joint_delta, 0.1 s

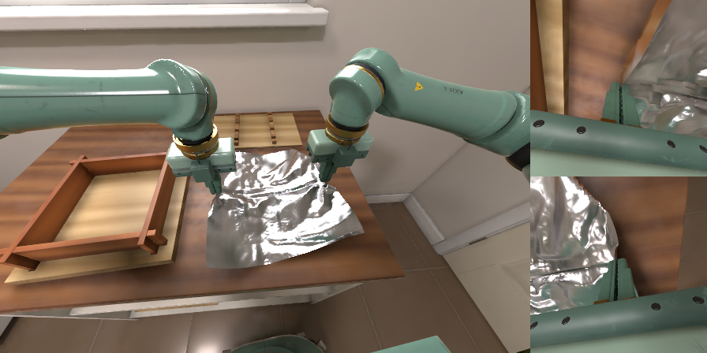R joints 105 49 -77 120 -132 123 30, 491 -202 50, 0 0 -100, -4 -100 0, 2. L joints 123 23 -99 108 131 -100 111, 499 56 51, 0 0 -100, -4 -100 0, 2. Torso joints 130. Base. Head -10 50. Camera 246 -13 374, 63 -11 -77, -17 -99 0

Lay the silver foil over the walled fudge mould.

R528493505492515524490498 L518495515490535477506499 B500500500 E501500
